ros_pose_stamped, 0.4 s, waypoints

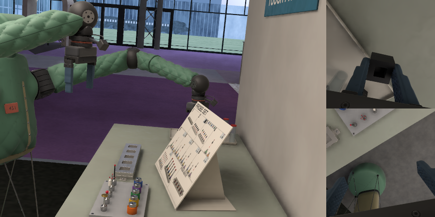R 648 -346 1181, 0 0 -100, 0 -100 0, 110. L 817 460 923, 0 1 -100, -47 -88 -1, 35. Base. Camera 1301 -1465 1375, -32 93 -19, 94 34 8
right_pose: {position: {x: 0.6484, y: -0.3464, z: 1.1812}, orientation: {x: -1.000, y: 0.000, z: 0.000, w: 0.000}}
right_gripper: {position: 0.1100}
left_pose: {position: {x: 0.8171, y: 0.4595, z: 0.9227}, orientation: {x: -0.971, y: 0.240, z: -0.002, w: 0.003}}
left_gripper: {position: 0.0348}
base: {forward: 0.0000, left: 0.0000, turn_left: 0.000}

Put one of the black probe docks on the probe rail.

right_pose: {position: {x: 0.6485, y: -0.3469, z: 1.1809}, orientation: {x: -1.000, y: 0.000, z: 0.000, w: 0.000}}
left_pose: {position: {x: 0.7356, y: 0.3346, z: 0.9195}, orientation: {x: -0.998, y: 0.058, z: -0.002, w: 0.001}}
left_gripper: {position: 0.0248}
